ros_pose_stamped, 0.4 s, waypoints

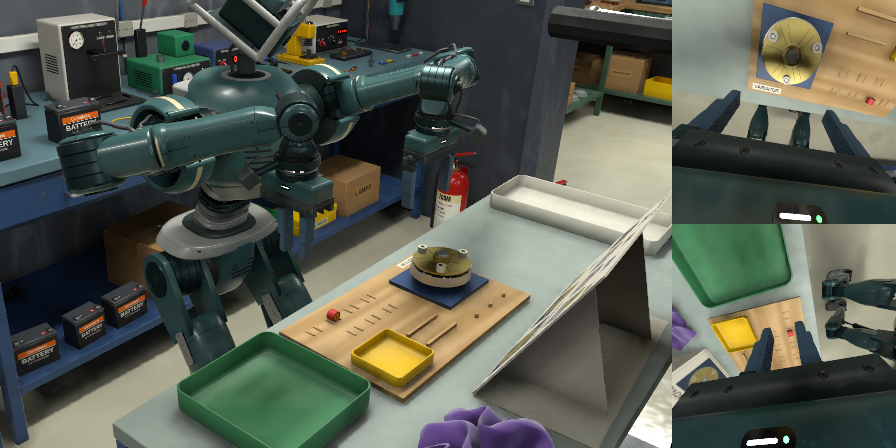R 425 -262 1069, 0 0 -100, -100 0 0, 30. L 441 76 1068, 0 0 -100, 0 -100 0, 110. Base. Camera 1107 -982 1575, -58 69 -42, 75 65 4
right_pose: {position: {x: 0.4255, y: -0.2621, z: 1.0694}, orientation: {x: -0.708, y: 0.707, z: -0.001, w: 0.000}}
right_gripper: {position: 0.0297}
left_pose: {position: {x: 0.4408, y: 0.0760, z: 1.0676}, orientation: {x: 1.000, y: 0.002, z: -0.002, w: 0.000}}
left_gripper: {position: 0.1100}
base: {forward: 0.0000, left: 0.0000, turn_left: 0.000}

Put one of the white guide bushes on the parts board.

right_pose: {position: {x: 0.4254, y: -0.2629, z: 1.0691}, orientation: {x: -0.708, y: 0.707, z: -0.001, w: 0.001}}
left_pose: {position: {x: 0.4408, y: 0.0751, z: 1.0677}, orientation: {x: 1.000, y: 0.002, z: -0.002, w: -0.001}}
base: {forward: 0.0067, left: 0.0122, turn_left: 0.012}
